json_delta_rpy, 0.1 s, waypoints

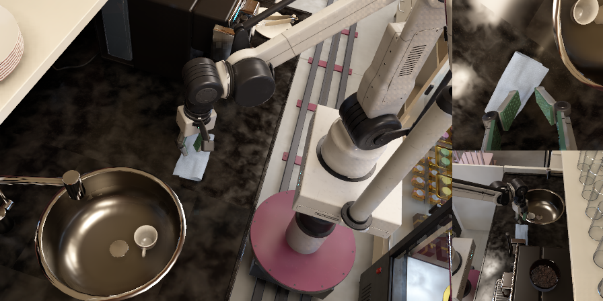R 469 244 1014, 6 -2 -100, 73 68 3, 24. Base. Camera 307 820 1842, 7 -59 -81, -96 -27 11

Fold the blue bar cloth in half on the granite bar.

{"arm": {"position": {"x": 28.9, "y": 8.2, "z": -35.0}, "rotation": {"roll": -4.3, "pitch": -2.8, "yaw": 36.4}, "grip": 0.18}, "base": {"forward": 0.0, "left": 0.1, "turn_left": 0.0}}
